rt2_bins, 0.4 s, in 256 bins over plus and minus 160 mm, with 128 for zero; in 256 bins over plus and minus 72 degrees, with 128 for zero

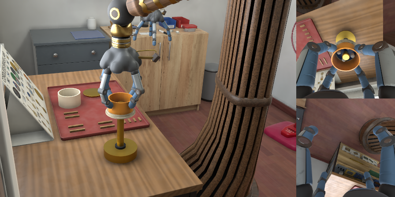R 297 -499 160, 0 0 -100, 0 100 0, 195, tips 0 -110 179, 109 0 179, 0 109 179, -109 0 179. L 505 517 219, 0 0 -100, -70 71 0, 77, tips 0 48 178, 48 0 178, 0 -48 178, -48 1 178. Base. Camera 520 1506 681, -10 -90 -42, -100 9 4

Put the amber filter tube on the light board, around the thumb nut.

0 128 128 128 128 128 128 0 128 128 128 128 128 128 128 128 128 128 128 128 128 128 125 128 128 128 178 128 128 128 128 128 128 128 128 128 128 128 128 128 128 128
